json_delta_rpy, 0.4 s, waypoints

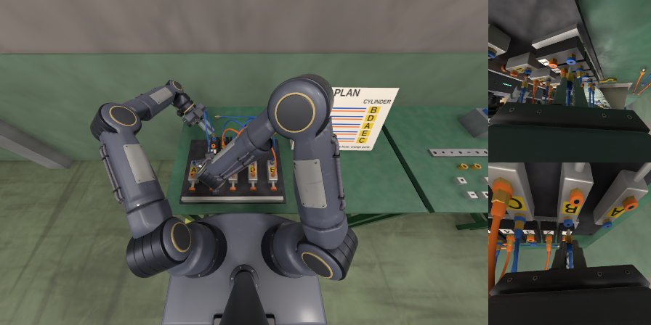R 402 137 119, 68 19 -71, -26 96 0, 10. L 559 161 118, -35 -62 -70, 87 -49 0, 10. Base. Head 0 60. Camera 40 2 716, 50 0 -87, 0 -100 0

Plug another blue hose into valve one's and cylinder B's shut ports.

{"right": {"position": {"x": 1.1, "y": 0.1, "z": -7.1}, "rotation": {"roll": -0.1, "pitch": -0.4, "yaw": 0.0}, "grip": 0.00}, "left": {"position": {"x": 0.0, "y": 0.1, "z": -6.7}, "rotation": {"roll": 0.0, "pitch": 0.0, "yaw": 0.1}, "grip": 0.00}, "base": {"forward": 0.0, "left": -0.1, "turn_left": 0.0}}
